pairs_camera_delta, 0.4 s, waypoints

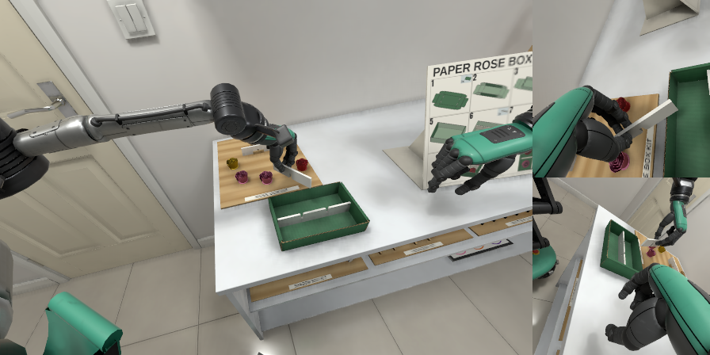R 370 22 388, -4 73 68, -100 -8 3, 25, tips 14 19 125, 15 75 125, 7 43 74, -10 40 66, -22 40 59. L 45 -30 488, 13 69 71, -68 58 -44, 2, tips 15 -38 124, 24 -55 125, 7 -54 125, -10 -41 60, -21 -40 54. Base. Head 23 29. Camera 1192, -10 -73 -67

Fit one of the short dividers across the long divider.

R: position x=+0 y=+0 z=+0 grip=+1 thumb thumb_x=+0 thumb_y=+0 thumb_z=+0 index index_x=+0 index_y=+0 index_z=+0 middle middle_x=-1 middle_y=+0 middle_z=+0 ring ring_x=+0 ring_y=+0 ring_z=+0 little little_x=+0 little_y=+0 little_z=+0 | L: position x=+42 y=+26 z=-21 rotation rx=+1.7 ry=+12.2 rz=+11.1 grip=-1 thumb thumb_x=+1 thumb_y=-7 thumb_z=-2 index index_x=-1 index_y=+4 index_z=-1 middle middle_x=+0 middle_y=+3 middle_z=-2 ring ring_x=+0 ring_y=-1 ring_z=-3 little little_x=+0 little_y=-2 little_z=-3 | base forward=+0 left=+0 turn_left=+0.0
